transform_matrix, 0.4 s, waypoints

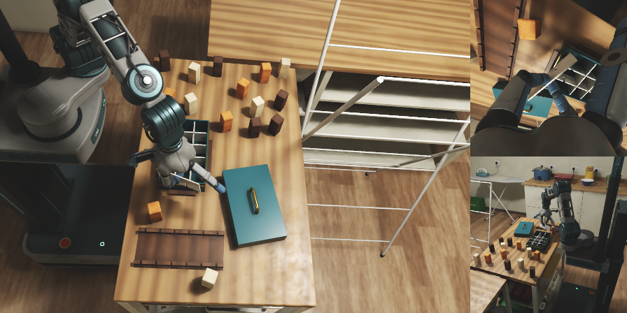R 425 -165 128, 8 -3 -100, 38 93 0, 0, tips 0 -9 157, 126 0 136, 0 8 156, -126 0 136. Base. Camera 492 -594 1011, 9 49 -87, 100 0 10
matrix: -0.922 0.379 0.082 0.425 0.377 0.926 -0.031 -0.165 -0.088 0.002 -0.996 0.128; gripper: 0.000; thumb: 0.000 -0.009 0.157; index: 0.126 0.000 0.136; middle: 0.000 0.008 0.156; ring: -0.126 0.000 0.136
base: 0.000 0.000 0.000

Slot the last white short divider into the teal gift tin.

matrix: -0.994 0.021 0.108 0.427 0.021 1.000 0.001 -0.103 -0.108 0.003 -0.994 0.124; thumb: 0.000 -0.001 0.153; middle: 0.000 -0.004 0.150
